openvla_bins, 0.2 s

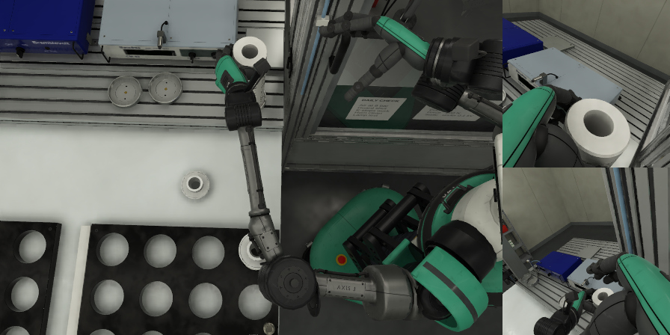R 144 -173 672, -81 34 48, -31 -94 13, 96, tips 15 -12 123, 21 106 124, 4 106 125, -13 107 122, -28 104 102. L -6 -255 979, 45 -42 79, 80 58 -14, 75, tips 15 -4 124, 20 -94 125, 4 -94 125, -13 -88 122, -28 -91 108. Camera 2061, 0 -25 -97

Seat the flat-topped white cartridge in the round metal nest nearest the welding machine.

128 128 128 128 128 128 255 128 128 128 128 128 128 128 128 128 128 128 128 128 128 128 126 131 129 129 128 128 162 128 128 128 128 128 128 128 128 128 128 128 128 128 128 128
